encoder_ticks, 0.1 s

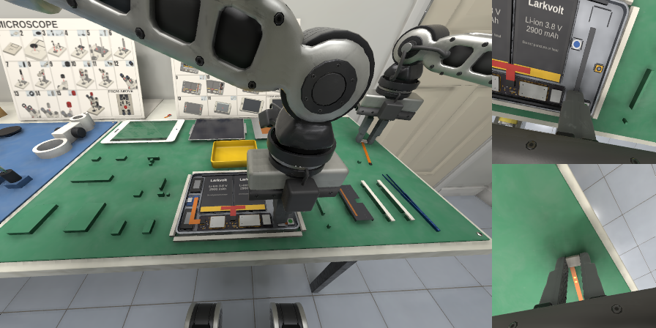R joints 109 51 -102 80 -80 94 -135, 510 -329 13, 3 -1 -100, -30 -96 0, 18. L joints 130 2 -104 110 126 -68 98, 274 -58 15, 0 0 -100, 5 -100 0, 0. Torso joints 162. Base. Head 0 41. Camera 124 0 259, 75 0 -66, 0 -100 0
3285,2633,891,2954,1135,3116,508,18,3532,2072,860,3296,3486,1273,3164,0,162,0,0,2048,2048,2519

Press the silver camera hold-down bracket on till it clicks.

3286,2633,891,2955,1135,3116,509,16,3540,2075,866,3290,3498,1263,3156,0,162,0,0,2048,2048,2518
